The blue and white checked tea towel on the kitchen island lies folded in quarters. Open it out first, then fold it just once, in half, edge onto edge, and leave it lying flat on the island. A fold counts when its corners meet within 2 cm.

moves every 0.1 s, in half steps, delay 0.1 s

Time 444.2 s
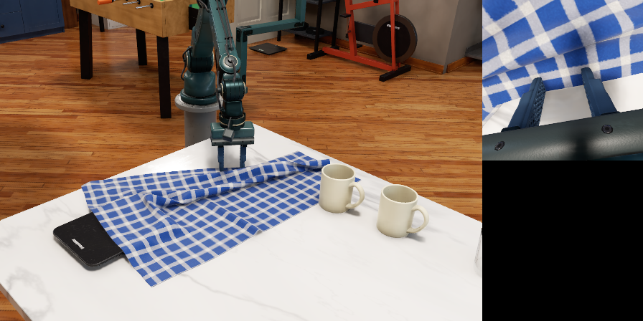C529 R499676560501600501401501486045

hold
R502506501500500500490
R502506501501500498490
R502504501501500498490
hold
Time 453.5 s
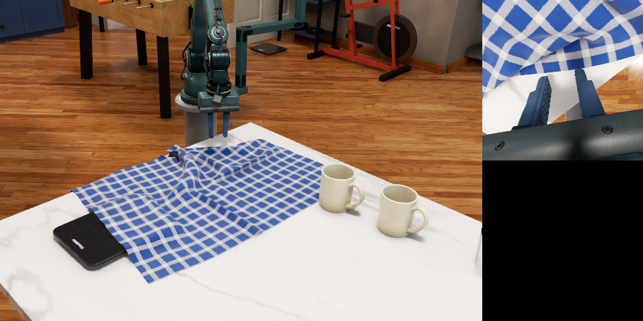C529 R488668593499600500403499477030

hold
hold
R503508499500506500500
R505518498500510500500
R505528498500512500500
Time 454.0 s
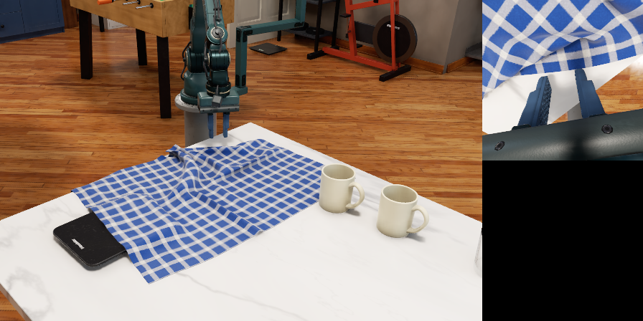C529 R488668593500600500402500478030

R504532500500508500500
R502532501
R502528501500502500500
R500518500
hold
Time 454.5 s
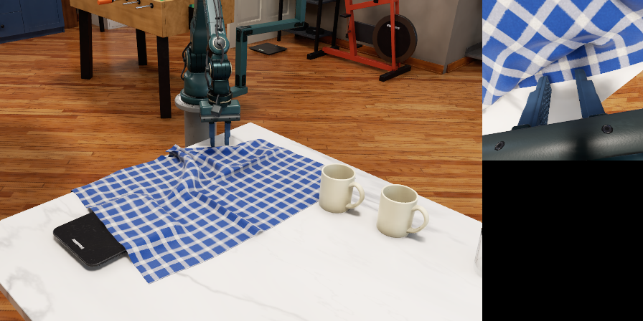C529 R489675593500600500401500484030

hold
hold
hold
R500502500
hold
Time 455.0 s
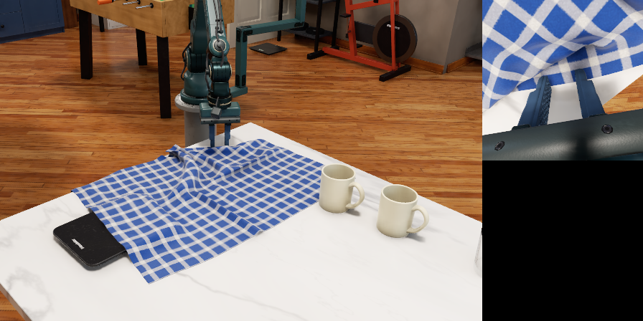C529 R489676593500600500401500484030

R500504500
R497506501500498500500
R497506503500494500500
R495504507500490500500
R492504510500484500500
R488504515502476501500
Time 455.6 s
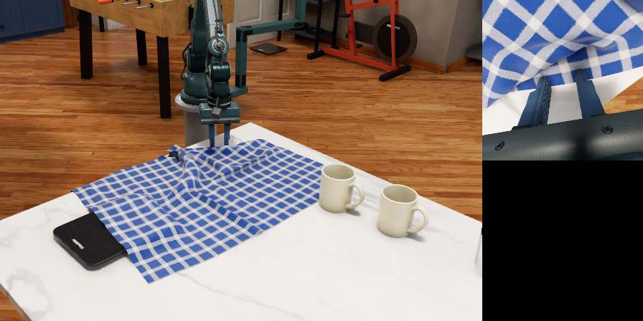C529 R488676593500600499402500481030

R485504518502470501500
R483504522502466501500
R483504522500464500500
R483504523500462500500
R481504523500462500500
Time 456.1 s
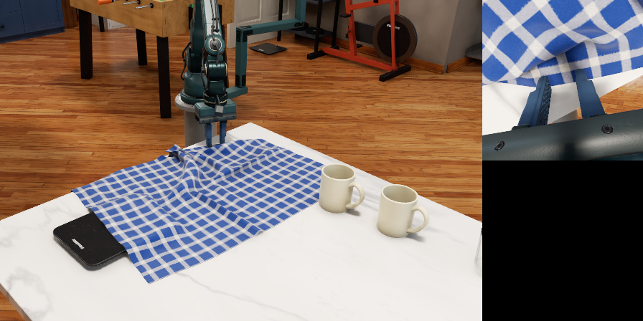C529 R485676597500600500409500458030

R481504523502462501500
R483504522502464501500
R484504520502466501500
R487504518500470500500
R488504515500476500500
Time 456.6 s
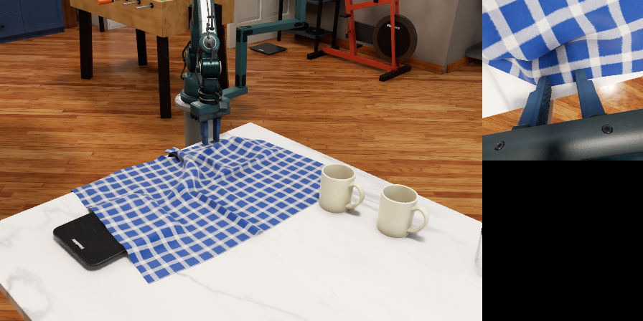C529 R481676601500600500426500433030

R491504512502484501500
R495504509502490501500
hold
R499504504
hold
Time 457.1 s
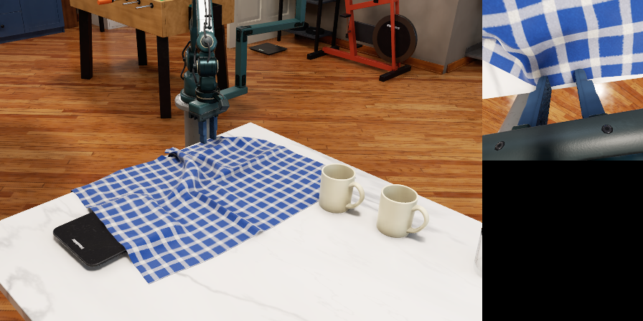C529 R480676603501600500435500424030

hold
R499490502
R501478503500502500500
R511468504500514500500
R527468508500530500500
R544478512502552501500
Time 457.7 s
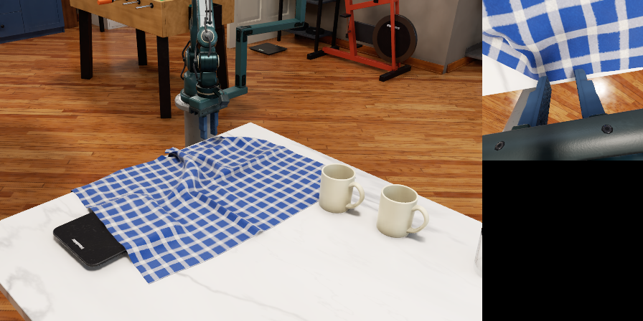C529 R481672604500600500431500428030

R560488516500568500500
R566496518500576500500
R565498520500576500500
R556502517502566501500
R540510513500552500500
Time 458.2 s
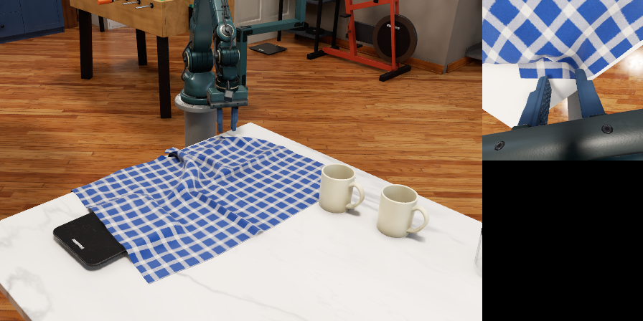C529 R495670608500600500403500476030

R523518507500534500500
R509522504500518500500
R504516501
R499508502501502498500
R500502500
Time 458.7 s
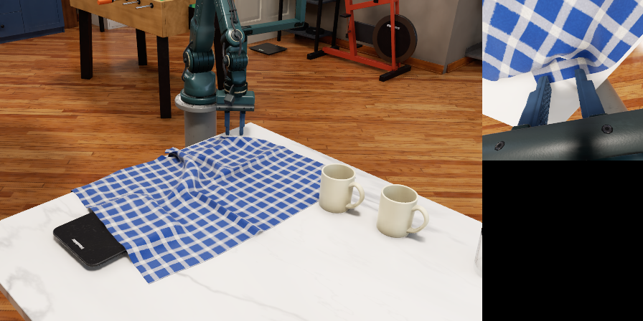C529 R499673609499600500400499496030

hold
hold
R501504498500498500500
R500508496499496502500
R500512494
R500512494498496499500
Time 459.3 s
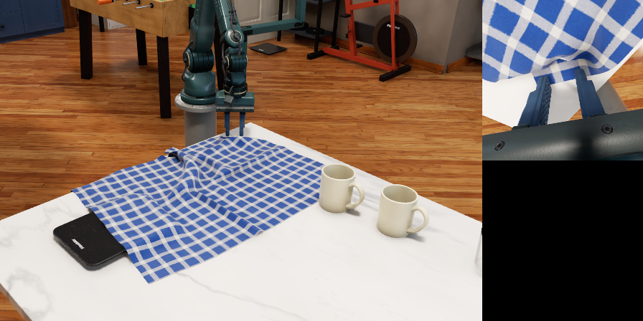C529 R499674609500600500400500496030

hold
R501502498500498500500
hold
hold
hold
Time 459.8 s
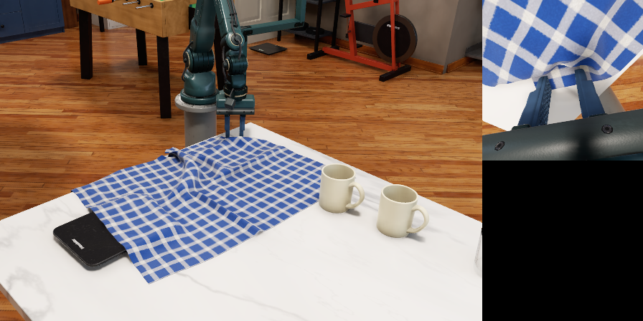C529 R499676608499600500400499494030

R500502500
hold
R500504500
R500504500
R499504502500498500500
R500504506500494500500
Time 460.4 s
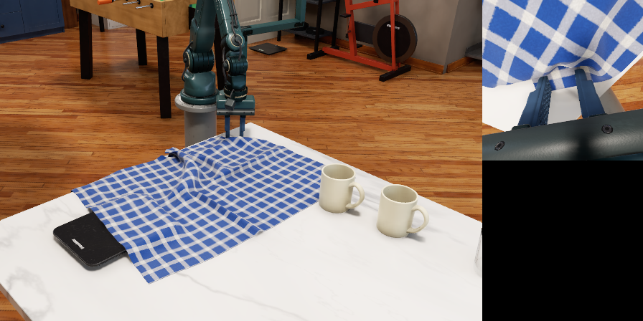C529 R499676608499600500400499494030

R498504510500488500500
R498504516500482500500
R498504523500476500500
R498504529500470500500
R499504532502464501500
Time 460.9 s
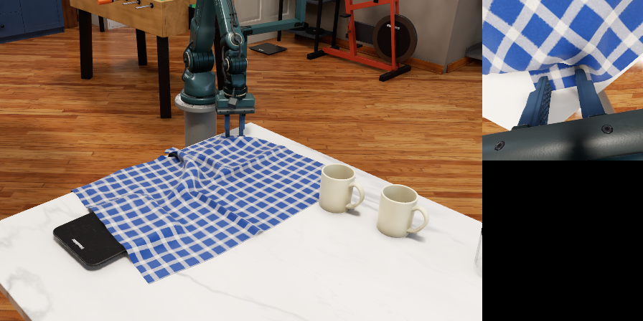C529 R499676611500600499402500481030

R498504533502462501500
R497504535502460501500
R495504537500460500500
R497504535500460500500
R496504533502462501500
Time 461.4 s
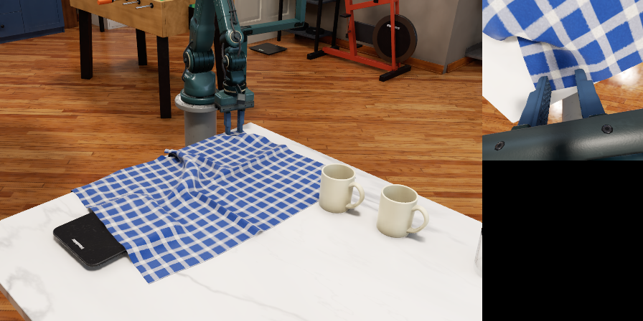C529 R499676618500600499413500451030

R497504531502464501500
R496504526500470500500
R498504523500476500500
R498504516501484503500
R500502511501490503500
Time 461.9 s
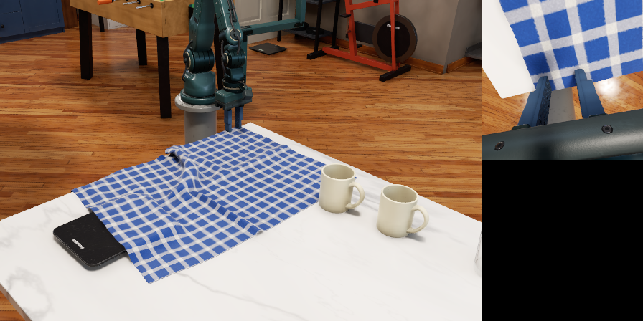C529 R498676624500600499427500431030

hold
R499504504
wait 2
R499486502
R497470501
R495446492
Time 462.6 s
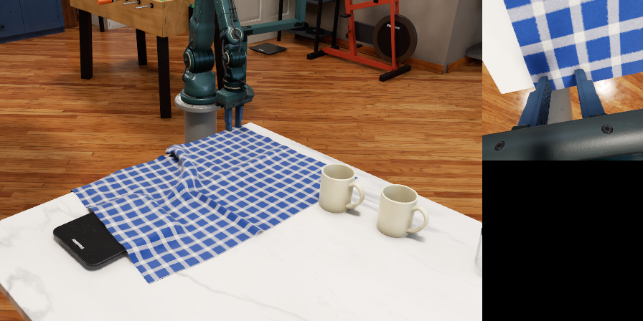C529 R498676625500600500429499429030

R484436481501500498510
R464442454501502498500
R443460429501504496515
R429476409501506496500
R423484405501506496500
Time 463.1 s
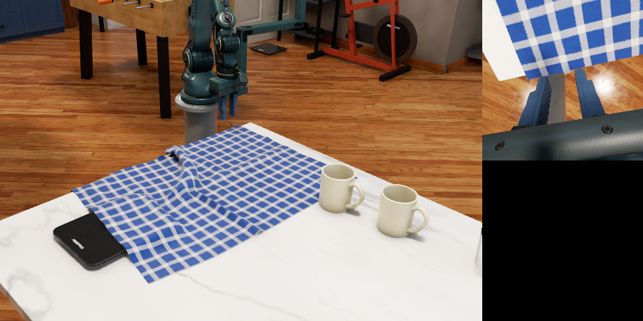C529 R492663618501600500429501430038

R423486405
R423486403498504499500
R423486403498504499500
R421488402499504497500
R420490401501504498500
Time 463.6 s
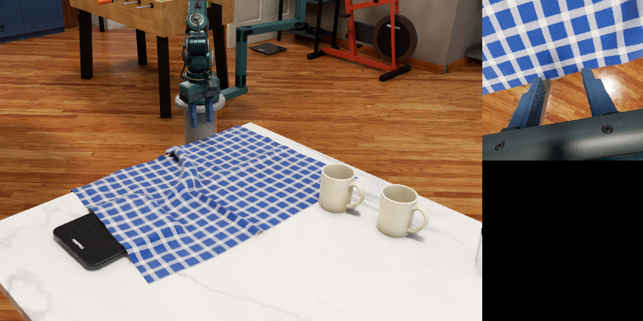C529 R474660595504600500426503433045

R419492403
R417500407500504500500
R416508411498504499500
R413516412499504497500
R412518411499504497500
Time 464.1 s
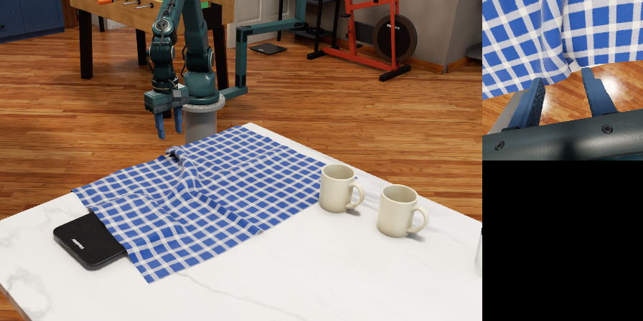C529 R454659572505600501424504435045

R411518413
R411518413500504500500
R411518413501504503500
R413518414500504506500
R419518420501504509500
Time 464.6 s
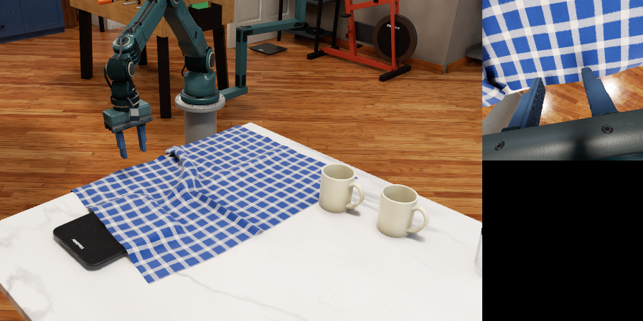C529 R433663551506600501422506438045

R427520428502504511500
R443526442502502511500
R460532457501500509500
R479536477500500504500
R491536490
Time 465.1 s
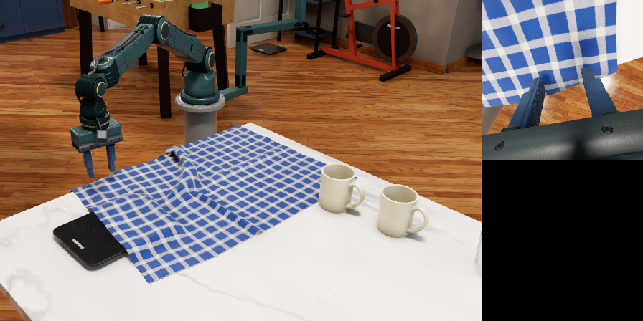C529 R417668535499600503421501439045

R497528497
hold
hold
hold
R500508500
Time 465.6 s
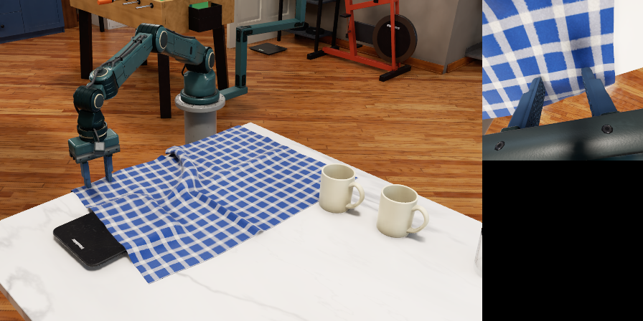C529 R415674534498600503421501439045

R500514500
R500514500
hold
hold
hold
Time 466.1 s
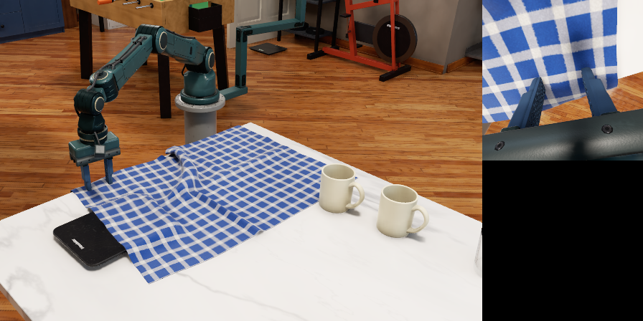C529 R415676534498600503421500439045

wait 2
R500502500
hold
R500504500
R500506500
R505506498
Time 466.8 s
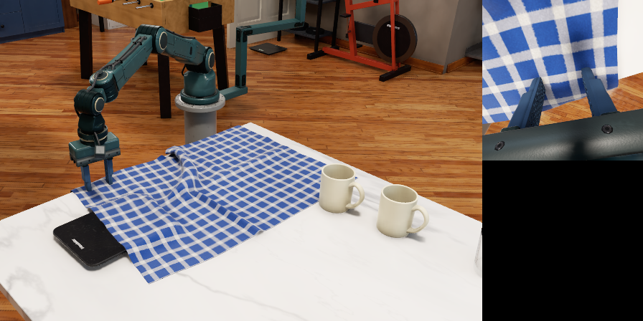C529 R415676534498600503421500439045

R513508494
R525508490
R533506487
R537506486502500501500
R535506486
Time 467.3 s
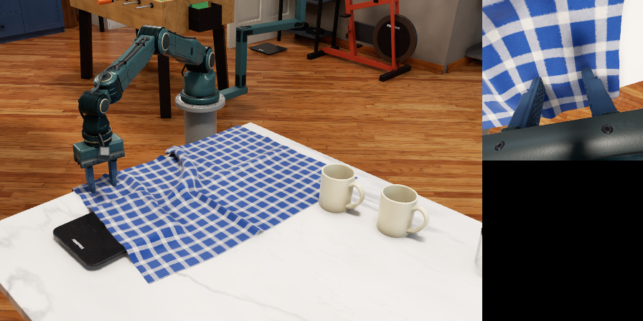C529 R419676532498600503420500439045

R530506488
R522508493
R514506497
R507506498
hold
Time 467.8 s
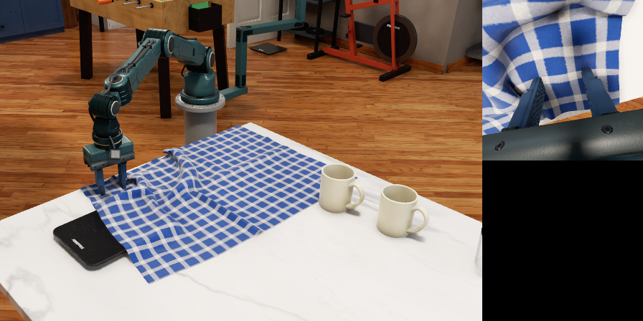C529 R425676530498600503420500440045

hold
R496490500
R487482501
R461482507500504500500
R440492512502508501500
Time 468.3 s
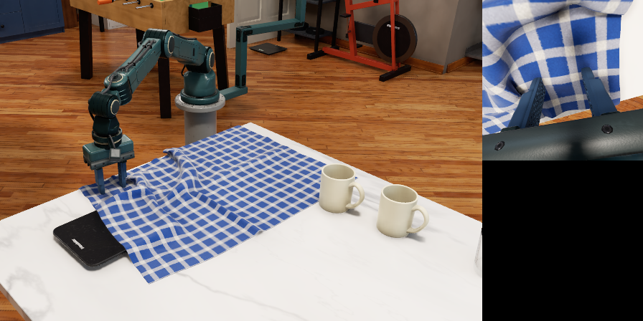C529 R424675530498600503421500439045

R437500513502510501500
R454502508
R475502503
hold
hold
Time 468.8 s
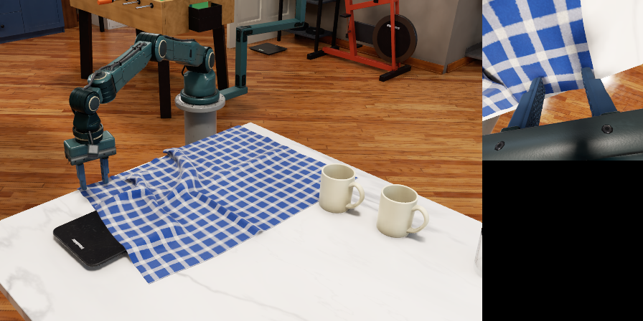C529 R413674532498600504417501443045

hold
R497502503501500503500
R492506505503500503500
R492512505503500503500
R494514504
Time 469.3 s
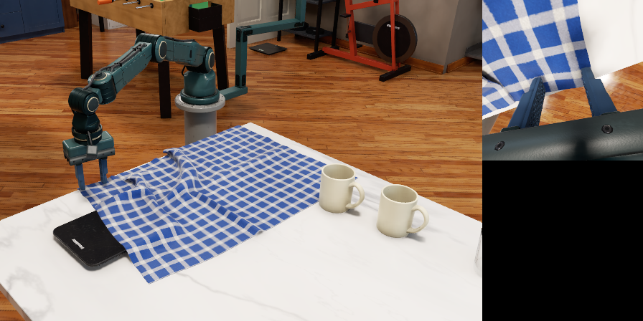C529 R412675533497600505418500443045

R497510501
hold
hold
hold
R500504500
hold
R500506500
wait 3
R500506500501500503490
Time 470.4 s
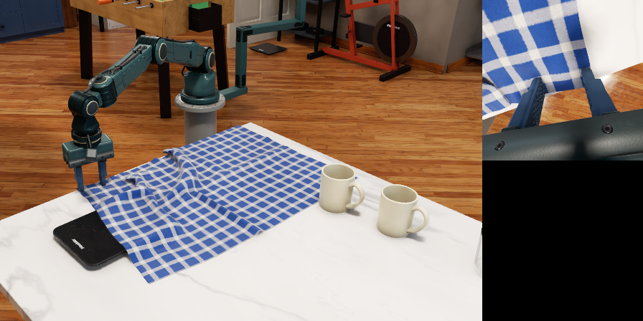C529 R411676533496600506418500443045

R500506500501500503490
R500506500500500500490
hold
R499506502500500500490
R499506502500500500490
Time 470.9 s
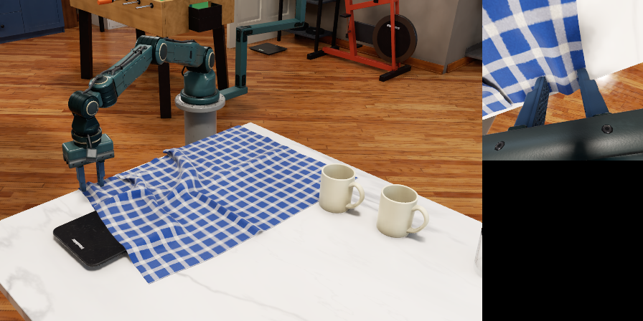C529 R411676533496600506418500443035

R500506500500500500490
R500506500500500500490
R500506500502500501490
R499506502502500501490
R499506502502500501490
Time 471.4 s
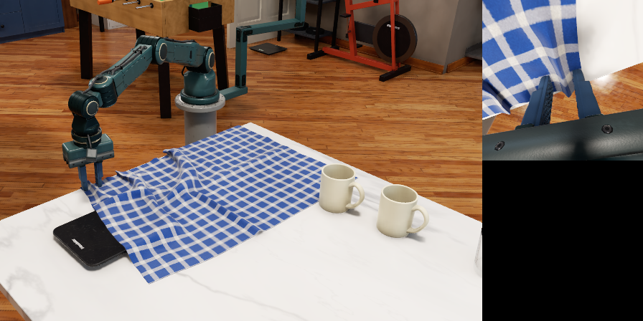C529 R411676533496600506418500443018

R499508502500500500492
R500508500500500500492
hold
R502506501502500501495
hold
